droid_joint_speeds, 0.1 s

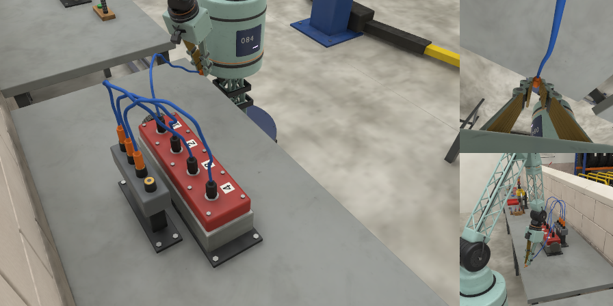R joints 52 36 137 9 26 8, 306 -313 98, -15 29 -95, -93 -37 3, 18. Torso joints 155. Camera 1327 -846 798, -61 38 -70, 53 85 0

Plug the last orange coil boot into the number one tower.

[-0.27, -0.46, 0.10, -0.61, 0.03, 0.88, 1.00, 0.000]
